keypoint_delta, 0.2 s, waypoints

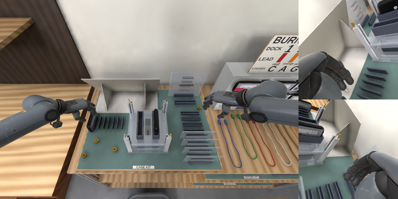R 287 515 342, 0 100 1, -65 0 76, 50, tips 17 14 124, 27 80 124, 6 81 125, -16 80 121. L -304 585 359, 7 100 3, -65 6 -76, 34, tips 17 -22 124, 26 -72 124, 6 -72 125, -15 -72 121. Base. Head -1 52. Camera 775, 0 78 62, 100 0 0

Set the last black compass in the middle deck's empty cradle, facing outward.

R500500499498500503504500496t500499500i500501500r500500500 L494508504517500503490498510t500500500i500500500m500500500r500500500 B500500500 E502499
